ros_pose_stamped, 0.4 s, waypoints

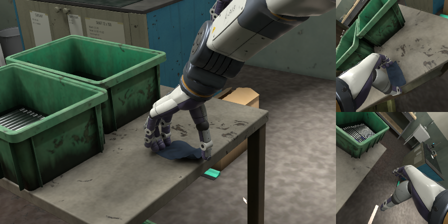R 623 49 912, 0 0 -100, 100 0 0, 96, tips 15 -12 123, 21 106 124, 4 106 125, -13 107 122, -28 104 102. L 535 376 798, -6 0 -100, -100 4 6, 80, tips 15 1 124, 21 -94 125, 4 -94 125, -13 -95 122, -28 -95 107. Camera 74 962 1223, 58 -69 -43, -78 -62 -7
right_pose: {position: {x: 0.6232, y: 0.0490, z: 0.9121}, orientation: {x: -0.707, y: -0.707, z: 0.000, w: 0.000}}
right_gripper: {position: 0.0960}
right_thumb: {thumb_x: 0.0149, thumb_y: -0.0120, thumb_z: 0.1231}
right_index: {index_x: 0.0211, index_y: 0.1056, index_z: 0.1242}
right_middle: {middle_x: 0.0039, middle_y: 0.1063, middle_z: 0.1253}
right_ring: {ring_x: -0.0126, ring_y: 0.1067, ring_z: 0.1216}
right_little: {little_x: -0.0282, little_y: 0.1043, little_z: 0.1022}
left_pose: {position: {x: 0.5349, y: 0.3763, z: 0.7976}, orientation: {x: 0.692, y: -0.721, z: -0.023, w: 0.021}}
left_gripper: {position: 0.0800}
left_thumb: {thumb_x: 0.0147, thumb_y: 0.0007, thumb_z: 0.1243}
left_index: {index_x: 0.0210, index_y: -0.0943, index_z: 0.1252}
left_middle: {middle_x: 0.0041, middle_y: -0.0943, middle_z: 0.1250}
left_ring: {ring_x: -0.0126, ring_y: -0.0949, ring_z: 0.1216}
left_little: {little_x: -0.0276, little_y: -0.0954, little_z: 0.1068}

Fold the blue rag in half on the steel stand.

right_pose: {position: {x: 0.6230, y: 0.0491, z: 0.9123}, orientation: {x: -0.707, y: -0.707, z: 0.000, w: 0.000}}
left_pose: {position: {x: 0.5350, y: 0.3756, z: 0.7974}, orientation: {x: 0.691, y: -0.721, z: -0.037, w: 0.034}}
left_gripper: {position: 0.0798}
left_thumb: {thumb_x: 0.0148, thumb_y: 0.0006, thumb_z: 0.1244}
left_index: {index_x: 0.0209, index_y: -0.0942, index_z: 0.1248}
left_middle: {middle_x: 0.0043, middle_y: -0.0947, middle_z: 0.1252}
left_ring: {ring_x: -0.0125, ring_y: -0.0953, ring_z: 0.1215}
left_little: {little_x: -0.0275, little_y: -0.0958, little_z: 0.1071}
